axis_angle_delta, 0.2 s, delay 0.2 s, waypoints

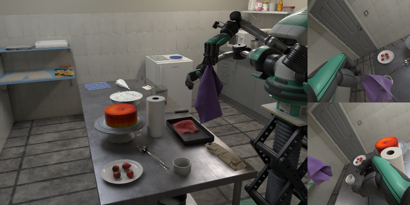R 431 -252 1173, 16 89 -42, 98 -18 0, 34, tips 15 22 125, 21 71 125, 4 71 125, -12 72 122, -27 74 110. L 509 19 1353, 16 5 -99, -95 -26 -17, 0, tips 16 -40 125, 21 -52 126, 4 -46 125, -13 -47 121, -28 -49 109. Base. Camera 1100 1073 1594, -28 -90 -34, -95 30 -1

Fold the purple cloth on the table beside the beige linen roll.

right position: 0.5 1.7 -0.2; rotation: 0.07 0.01 -1.00 3.3; gripper: 3.3; thumb: 0.0 0.0 0.0; index: 0.0 0.0 -0.1; middle: 0.0 0.0 0.0; ring: 0.0 0.0 0.0; little: 0.0 0.0 0.0
left position: -0.1 0.2 -0.7; rotation: 0.00 -0.01 1.00 6.1; thumb: 0.1 -2.0 -0.8; index: -0.1 1.3 -0.5; middle: 0.1 0.5 -0.3; ring: 0.0 0.0 0.0; little: 0.0 0.0 0.0
base: 0.0 0.0 0.0
